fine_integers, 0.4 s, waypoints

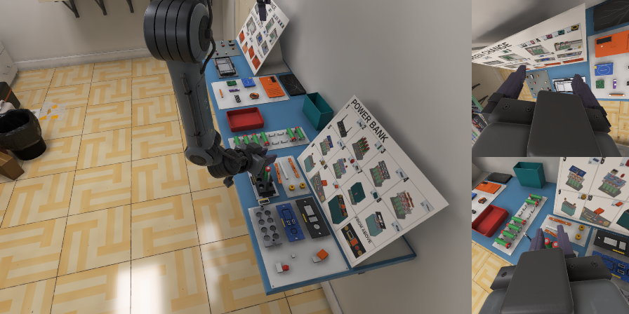R 139 -408 958, 74 46 -49, 54 -84 2, 28. L 324 329 1114, 20 29 -93, -41 -84 -35, 94. Base. Camera -84 -1002 1622, 14 67 -73, 98 -20 0
13900,-40815,95764,-24000,-7215,-14093,2764,32438,32897,111380,-27206,6413,-1856,9400,0,0,0

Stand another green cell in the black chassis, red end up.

15255,-33250,96858,-24970,-11729,-10779,2464,32458,32917,111403,-27198,6409,-1856,9400,0,0,0
